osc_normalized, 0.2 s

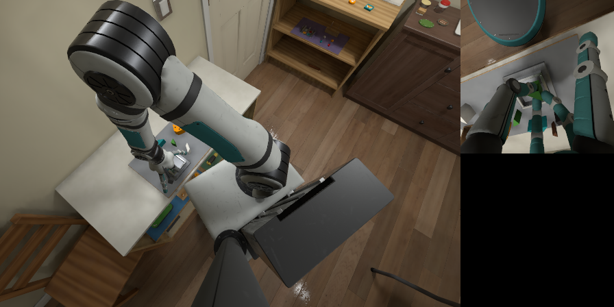R 342 251 85, 0 -3 -100, 83 56 -2, 14, tips 0 -14 146, 100 -33 140, 9 12 146, -10 12 147, -89 -29 145. Camera -12 158 895, 30 -20 -93, -55 -83 0

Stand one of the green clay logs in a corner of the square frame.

[0.002, 0.000, 0.000, 0.000, 0.000, 0.000, 1.00, 0.000, 0.000, 0.000, 0.000, 0.000, 0.000, 0.000, 0.000, 0.000, 0.000, 0.000, 0.000, 0.000, 0.000, 0.000]
